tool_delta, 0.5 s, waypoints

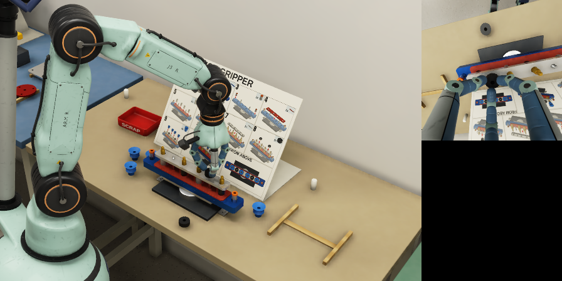R 19 983 1269, 0 100 1, -17 -1 98, 19, tips 0 -19 147, 16 10 146, -13 7 145. Base. Camera 1966, 1 58 82, 100 -2 0

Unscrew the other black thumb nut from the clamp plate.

R500501508500502362516i500500500m482518507 B500500500
